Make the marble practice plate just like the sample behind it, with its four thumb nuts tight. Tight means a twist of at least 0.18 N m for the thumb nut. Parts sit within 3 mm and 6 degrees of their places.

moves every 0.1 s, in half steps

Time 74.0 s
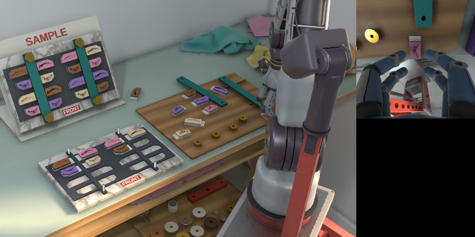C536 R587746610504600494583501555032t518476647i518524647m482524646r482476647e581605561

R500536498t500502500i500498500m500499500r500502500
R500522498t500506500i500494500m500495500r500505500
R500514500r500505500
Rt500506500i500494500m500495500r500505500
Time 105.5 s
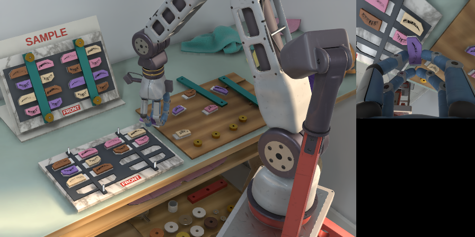C536 R496736577509600498524500597019t518481647i518517647m482508643r482493643e539603538

R447514418498400502500t500507497i500489496m500499500r500501500
R449520418498398502500t500508497m500498499r500502499
R453524428498408502500i500488495
R464520443498428502500
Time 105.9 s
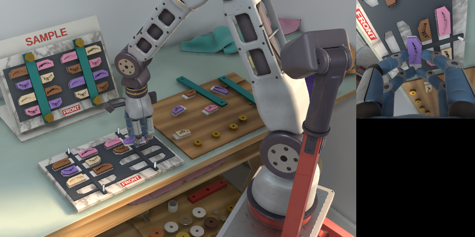C536 R485739561507600504456500590019t518482646i518517647m482507643r482493643e533603531

R479514465498454502500i500488496
R491506484
R498502496t500505498i500492497m500502501r500498501
Rt500503499i500495498m500505502r500495502
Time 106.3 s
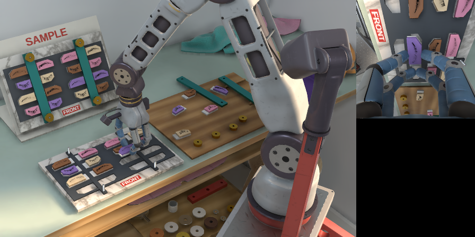C536 R482741557506600505439500579019t518481646i518517646m482508643r482493643e531604529

hold
R500502500t500505499i500493498m500501501r500499501
R500518502498500500500t500507498i500490497m500497499r500503499
R500534502496500502500t500508497i500489496m500495498r500505498
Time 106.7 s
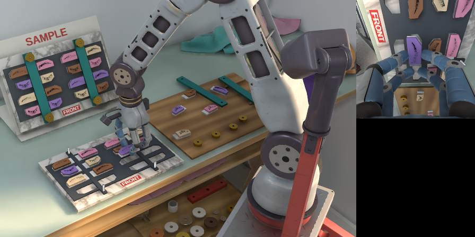C536 R482743557506600504439500579020t518481647i518517646m482510644r482490645e530604530

R500540502
R500530500t500507498i500490497m500499500r500501500
R502520502
R506510504t500506498i500491497r500499500
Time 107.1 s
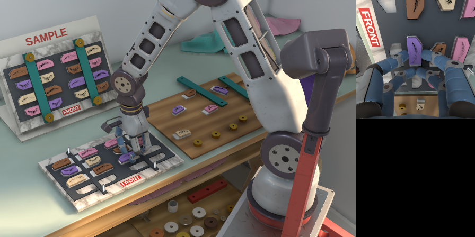C536 R482749557505600503439501579019t518481646i518517647m482508644r482492644e526607532

R508502504t500506498m500501500r500499500
R508502504t500504499i500494498
Rt500501499i500498499
Rt500499500i500501500
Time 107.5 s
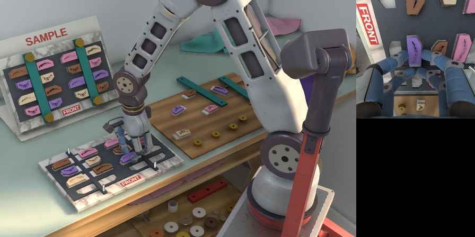C536 R483749557504600503439501579021t518481646i518517646m482509644r482492644e526607533

hold
Rt500499500i500501500m500501500r500499500
Ri500501500m500502500r500498500
Rt500497500i500504500m500503500r500496500
R502500500t500496500i500505500m500504500
Rt500496500
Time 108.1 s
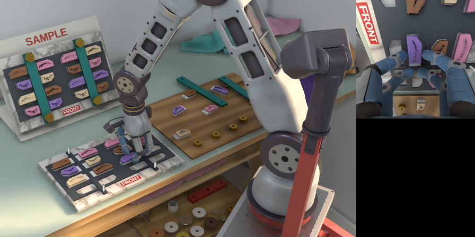C536 R484749558505600503439501579026t518478646i518520646m482512644r482489644e526607533

Rt500497500i500504501
R500500500504500500500t500501500
R500496498516500505500t500502500i500503501
R500494494528498511500t500503500
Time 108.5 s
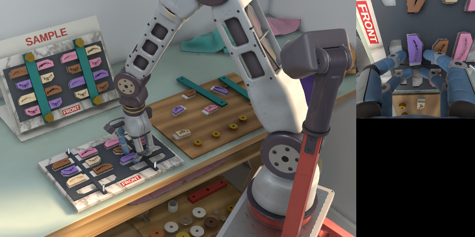C536 R484749558504600507439497579029t518477646i518522646m482513644r482488644e527606531

R498494494522496509500i500503501
R494498500510498504500i500499500
R492500510m500501501r500498501
R492500512i500498500
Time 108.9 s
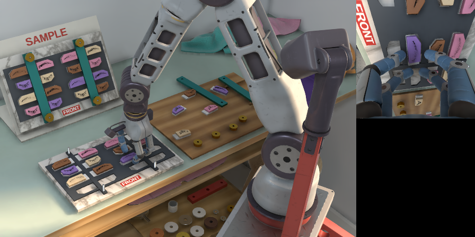C536 R483748558500599517438486578033t518474647i518523647m482514644r482487644e528605528

R496494508t500505499
R500490502t500508499i500499500
Rt500510498
Rt500504499m500503501r500497501
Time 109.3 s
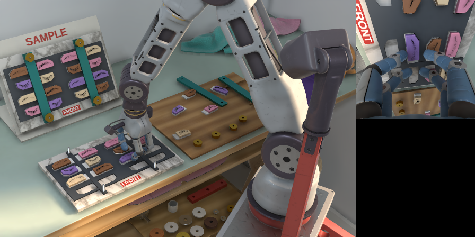C536 R483747558500599517439486578027t518479647i518522647m482515645r482486645e529605528

Rt500499500m500505501r500495501
Rm500505501r500494501
Rm500504501r500495501
R502490502t500497500i500502500m500505501r500495501
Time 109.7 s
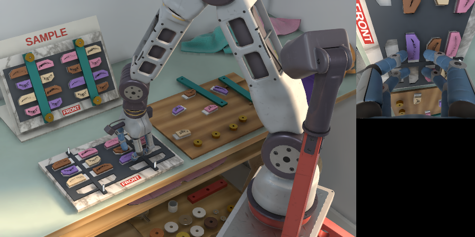C536 R483747558500599517439486578027t518479647i518522647m482519646r482481646e529605528

R506474506500500498500r500496501
R519460521500498496500
R536458543498498494500m500502500
R557466568498498492500
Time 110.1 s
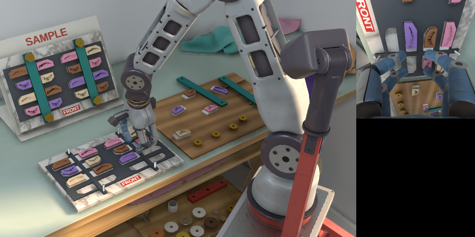C536 R487740562502599517438488577032t518476646i518524647m482523646r482477647e535602528

R573478587500498492500
R586488599500498492500
R592494603500500492500
R594498604500500492500
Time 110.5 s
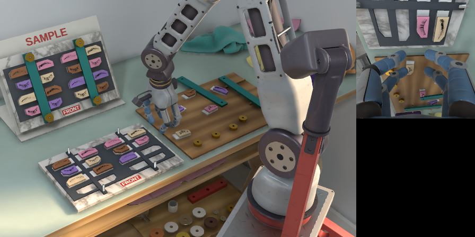C536 R503737581506599515436492577032t518476646i518524647m482524646r482477647e543600535

R594500604500498490500
R592500607502498490500
R592500611502498492500
R592504611502500492500
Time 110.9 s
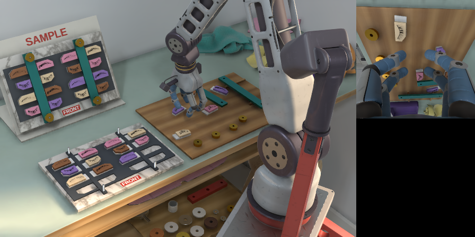C536 R522737602512598515435496576032t518476646i518524647m482524646r482477647e550601545

R592512611500500490500
R580518597502498492500
R563518574502498494500
R540514545
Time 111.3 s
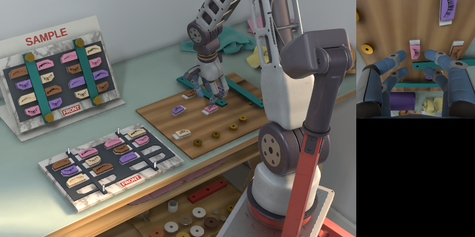C536 R539740621516598514434499576032t518476646i518524647m482524646r482477647e554606557

R517508521
R504502506500500498500
hold
hold
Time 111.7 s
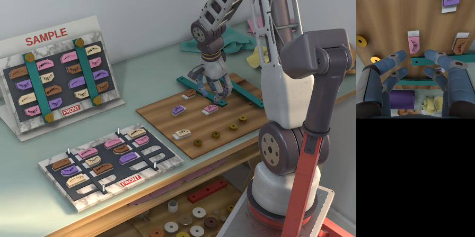C536 R542741624517597514434500576032t518476646i518524647m482524646r482477647e555607559

R500526498496498506500
R502550498490494512500
R502554498
R502538498496498504500t500501500i500497500m500499500r500502500
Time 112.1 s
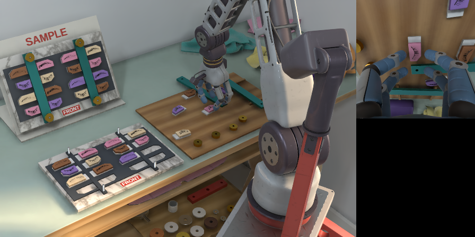C536 R542748623512599511433500574032t518476646i518524647m482524646r482477647e555610564

R500524498t500505500i500494500m500496500r500505500
R502514500r500505500
Rt500505500i500495500m500496500r500505500
Rt500504500i500496500m500496500
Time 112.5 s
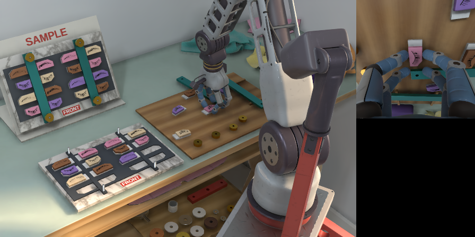C536 R542751623511599510432500574023t518481647i518520647m482520646r482482647e554611566

Rt500501500i500497499m500499500r500502499
Rt500504498i500492497m500494498r500506497
Rt500507497i500486495m500490496r500511496
R502492498500492498500
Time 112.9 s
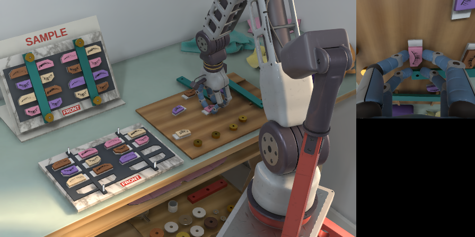C536 R542751623511599510432500574020t518483646i518518646m482514645r482488644e554611566

R500474498500476498500t500508497m500494498
R492454490500456500500t500507498i500490497m500499500r500501500
R477440475500438500500t500504499i500494499m500504502r500496502
R454444450502426500500i500495499m500505502r500495502
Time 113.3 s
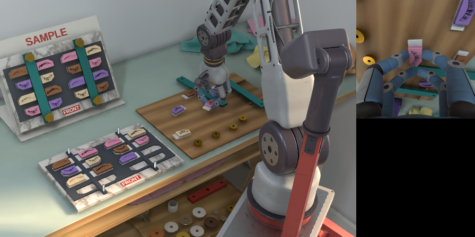C536 R540743621508599513415500553020t518482646i518518646m482510643r482492643e556606559

R427460423502422500500i500493498m500503501r500497501
R414478401502420498500t500506498i500491497m500499500r500501499
R412486393500420500500i500490497r500503499
R414490393500422500500t500507498i500489497m500496499r500504499
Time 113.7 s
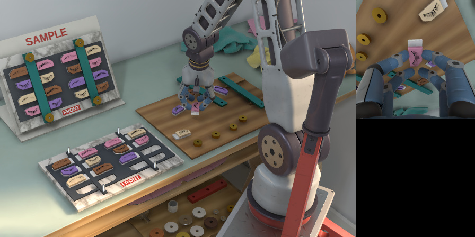C536 R524737603501599517400501500020t518482646i518518646m482512644r482491644e554600544

R412492395500422502500t500508497i500488496r500504499
R408496395500422502500m500497499
R406500396500420502500i500489496
R406502394500420502500
